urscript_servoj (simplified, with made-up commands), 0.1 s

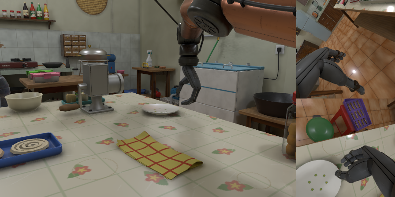R joints 80 51 -65 55 56 81 116, -120 -756 62, 25 -51 -82, -34 75 -57, 22, tips 13 22 104, 18 57 105, 3 56 105, -11 57 102. L joints -43 51 -35 81 -11 26 28, 614 -6 152, 0 0 -100, -100 0 0, 81, tips 13 10 103, 18 -89 104, 3 -89 105, -11 -90 102. Torso joints 17. Camera 437 -160 232, -56 -80 -21, -82 57 1
right: servoj([1.3905, 0.8957, -1.1424, 0.9685, 0.9800, 1.4073, 2.0291])
right: rq_move(186)
right: set_thumb([0.013, 0.022, 0.104])
right: set_index([0.018, 0.057, 0.105])
right: set_middle([0.003, 0.056, 0.105])
right: set_ring([-0.011, 0.057, 0.102])
left: servoj([-0.7540, 0.8843, -0.6052, 1.4075, -0.1878, 0.4566, 0.4890])
left: rq_move(0)
left: set_thumb([0.013, 0.010, 0.103])
left: set_index([0.018, -0.089, 0.104])
left: set_middle([0.003, -0.089, 0.105])
left: set_ring([-0.011, -0.090, 0.102])
set_torso([0.017])

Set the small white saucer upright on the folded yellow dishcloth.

right: servoj([1.4101, 0.9413, -1.1194, 0.9266, 0.9971, 1.3871, 2.0526])
right: rq_move(185)
right: set_ring([-0.011, 0.058, 0.102])
